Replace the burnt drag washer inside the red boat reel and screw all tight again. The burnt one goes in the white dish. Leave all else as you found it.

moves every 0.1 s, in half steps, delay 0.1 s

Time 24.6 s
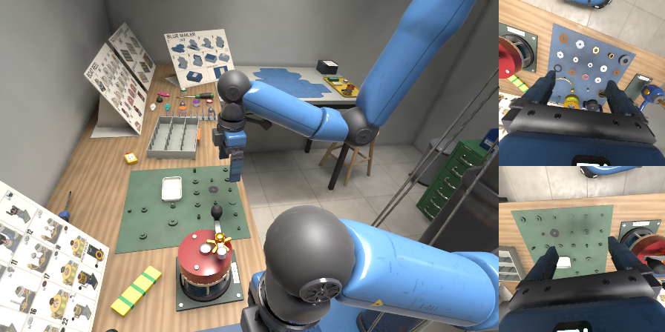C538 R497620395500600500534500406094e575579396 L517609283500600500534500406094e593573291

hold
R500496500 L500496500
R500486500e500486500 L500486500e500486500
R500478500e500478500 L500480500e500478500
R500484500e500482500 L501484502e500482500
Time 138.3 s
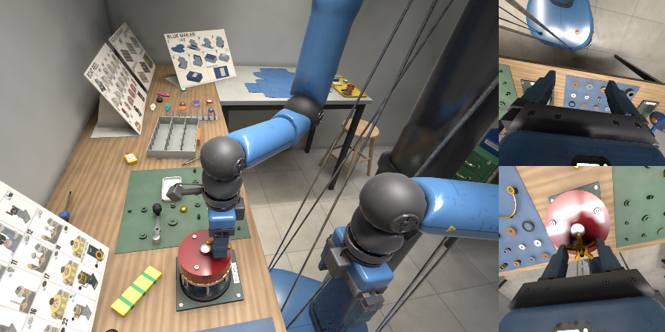C538 R495629341500600500465500594055e542577406 L551618309500600500521500402094e631556312

R500500500500438500500
R500500500500464500500
hold
hold
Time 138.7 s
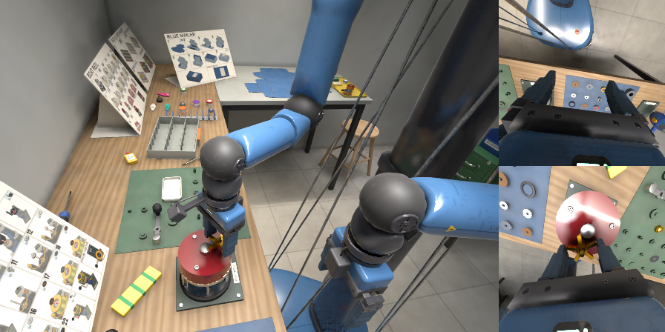C538 R495629341500600500431500572055e541577405 L551618309500600500521500402094e631556312

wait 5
R500502500500500500515
R498502501500500500514
hold
hold
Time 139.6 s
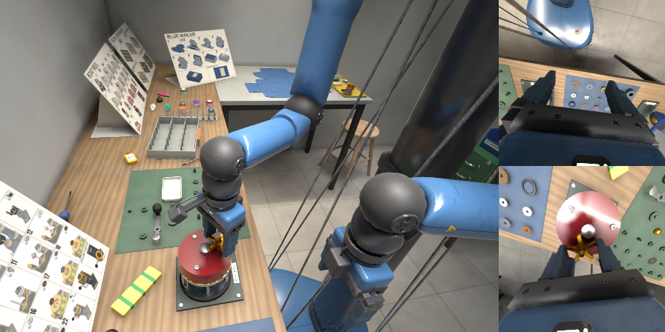C538 R495629341500600500430500571062e541577405 L551618309500600500521500402094e631556312

R500500500
hold
R500498500500508500500
R500498500500522500500
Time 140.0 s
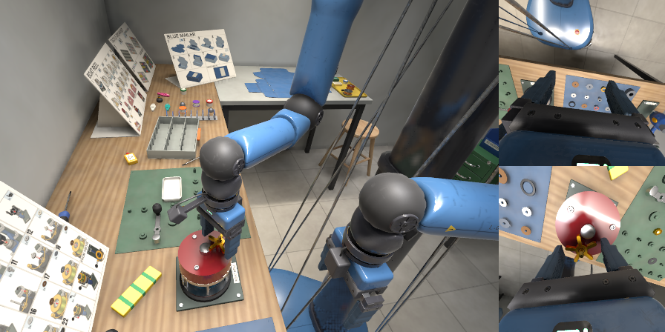C538 R495629341500600500431500572069e541577406 L551618309500600500521500402094e631556312

R500500500500548500500
R500500500500578500500
R500500500500596500500
R500500500500600500500
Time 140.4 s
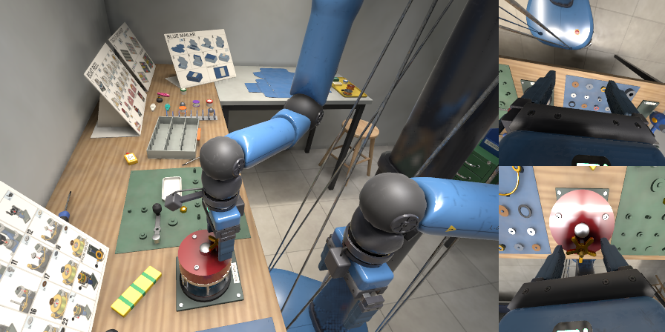C538 R495629341500600500469500595069e541577406 L551618309500600500521500402094e631556312

R500500500500602500500
R500498500500602500500
R500498500500600500500
R500500500500600500500
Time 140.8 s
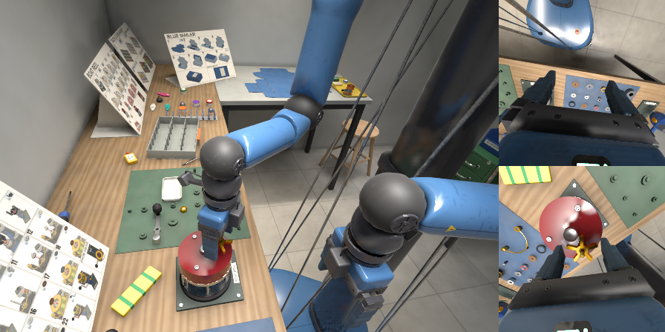C538 R495629341500600499553500585069e542577406 L551618309500600500521500402094e631556312

R500500500500602500500
R500500500500602500500
R500500500500602500500
R502500499500600500500
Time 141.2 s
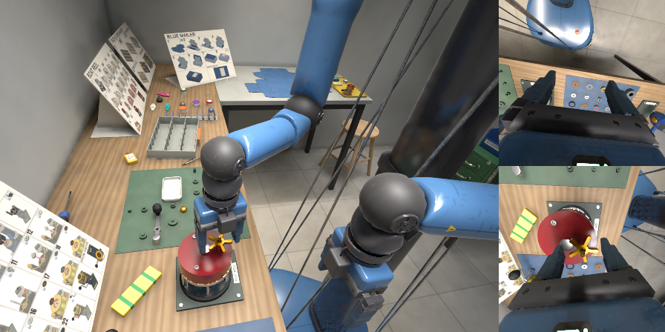C538 R495629341500600500594500533069e542577406 L551618309500600500521500402094e631556312

R502500499499602498500
R500500500499602498500
R500500503502602499500
R500498500502602499500
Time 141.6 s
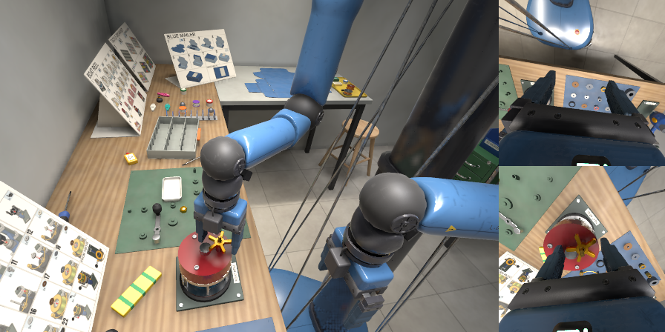C538 R495629341500600500590500457069e542577406 L551618309500600500521500402094e631556312

R500498500500600500500
R500500500500600500500
R500500500500586500500
R500500500500560500500
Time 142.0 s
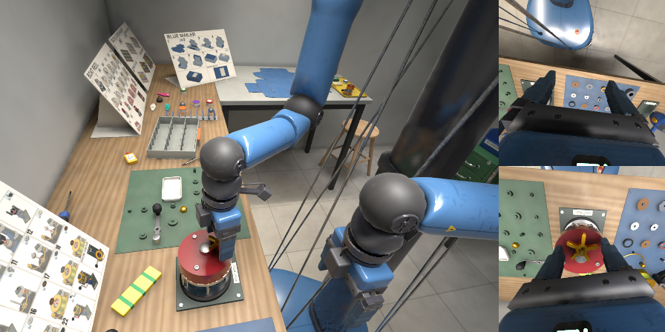C538 R495629341500600500536500407069e541577405 L551618309500600500521500402094e631556312

R500500500500534500500
R500500500500514500500
hold
hold
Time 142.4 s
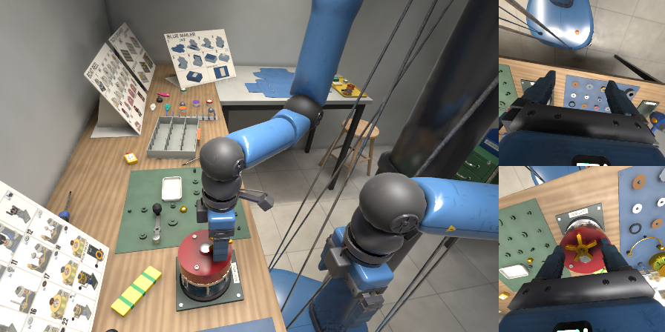C538 R495629341500600500515500401069e541577405 L551618309500600500521500402094e631556312

R500498500500500500460
R500498500500500500460
R500500500498500501460
hold
R501500502500500500460
R500500500500500500490
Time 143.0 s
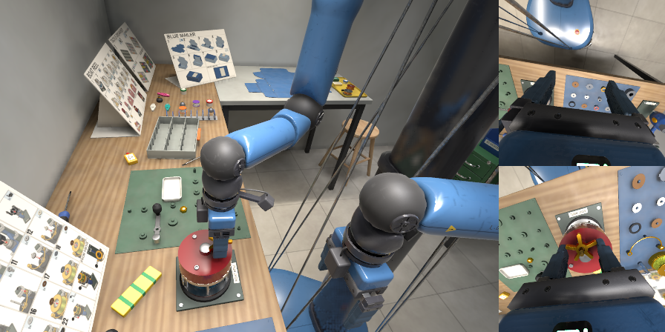C538 R495629341500600500514500401055e542577406 L551618309500600500521500402094e631556312

R500500500500490500490
R500500500500476500490
R500500500500454500500
R500500500500426500500
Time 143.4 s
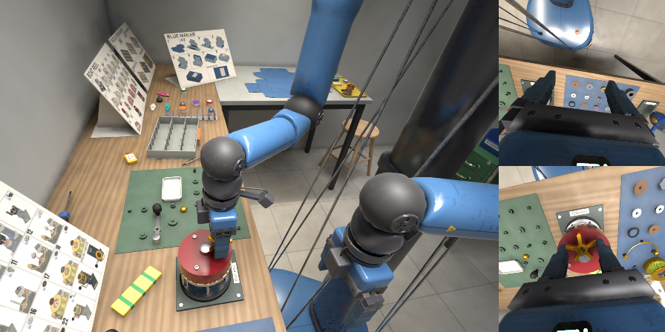C538 R495629340500600500533500406055e542577406 L551618309500600500521500402094e631556312

R501500502500408500500
R501500502500404500500
R501500502500402500500
R501500502500402500500
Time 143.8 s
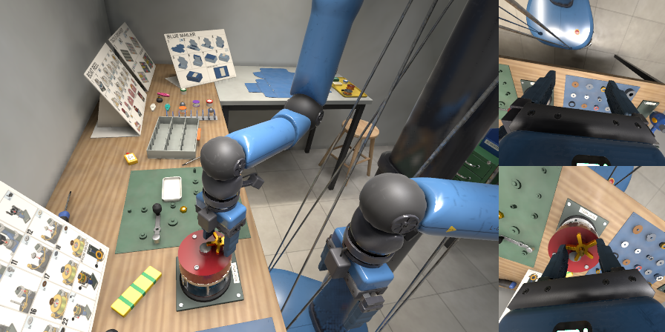C538 R495629340500600499587500451055e542577406 L551618309500600500521500402094e631556312

R500500503500404500500
R500500503500404500500
R500500503501402502500
R498500501501402502500
